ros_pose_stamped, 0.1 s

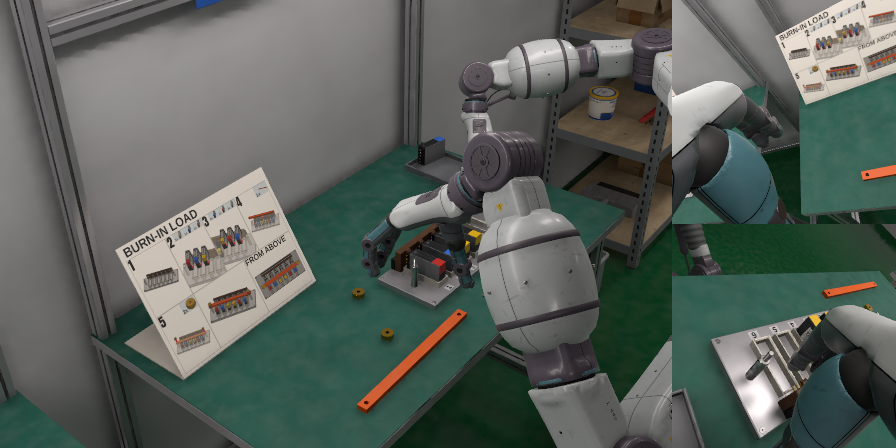R 643 -403 114, 2 -5 -100, -27 96 -6, 75, tips 21 -9 153, 22 120 156, 9 55 92. L 566 438 417, 0 0 -100, -100 0 0, 119, tips 21 14 152, 30 -130 154, 6 -130 154. Base. Camera 289 1453 1176, 32 -78 -54, -93 -36 -3
right_pose: {position: {x: 0.6434, y: -0.4034, z: 0.1141}, orientation: {x: -0.138, y: 0.990, z: -0.028, w: 0.005}}
right_gripper: {position: 0.0753}
right_thumb: {thumb_x: 0.0212, thumb_y: -0.0086, thumb_z: 0.1531}
right_index: {index_x: 0.0215, index_y: 0.1195, index_z: 0.1557}
right_middle: {middle_x: 0.0089, middle_y: 0.0547, middle_z: 0.0924}
left_pose: {position: {x: 0.5661, y: 0.4381, z: 0.4174}, orientation: {x: 0.707, y: -0.707, z: 0.001, w: 0.001}}
left_gripper: {position: 0.1190}
left_thumb: {thumb_x: 0.0214, thumb_y: 0.0135, thumb_z: 0.1519}
left_index: {index_x: 0.0299, index_y: -0.1296, index_z: 0.1536}
left_middle: {middle_x: 0.0058, middle_y: -0.1301, middle_z: 0.1545}
base: {forward: 0.0000, left: 0.0000, turn_left: 0.000}

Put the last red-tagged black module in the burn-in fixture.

right_pose: {position: {x: 0.6443, y: -0.4546, z: 0.1141}, orientation: {x: 0.012, y: 1.000, z: -0.005, w: 0.003}}
right_thumb: {thumb_x: 0.0214, thumb_y: -0.0085, thumb_z: 0.1531}
right_index: {index_x: 0.0213, index_y: 0.1233, index_z: 0.1543}
right_middle: {middle_x: 0.0089, middle_y: 0.0547, middle_z: 0.0925}
left_pose: {position: {x: 0.5661, y: 0.4379, z: 0.4179}, orientation: {x: 0.707, y: -0.707, z: 0.000, w: 0.001}}
